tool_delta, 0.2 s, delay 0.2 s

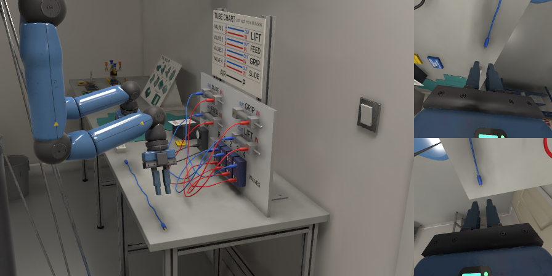R -122 612 1352, 15 93 -34, 94 -2 35, 19. L -314 613 1881, -15 93 35, -91 1 -40, 18. Base. Camera 734, 1 31 95, 100 -2 0

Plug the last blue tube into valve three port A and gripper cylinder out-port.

R521498551502500499500 L521500551499500501500 B500500500
